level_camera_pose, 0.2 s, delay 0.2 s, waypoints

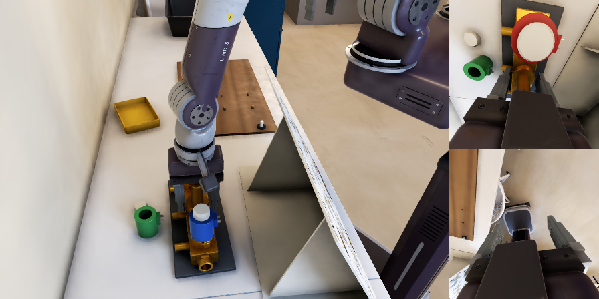R 311 355 1150, 0 100 0, 77 0 64, 94. L -43 512 473, 0 100 0, 99 0 13, 54. Base. Camera 571, 1 63 78, 100 -2 0
R578589538500600500577500564094 L489628368500600500599500513054 B500500500

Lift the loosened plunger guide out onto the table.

L489628368500600500597500477034 B501500500
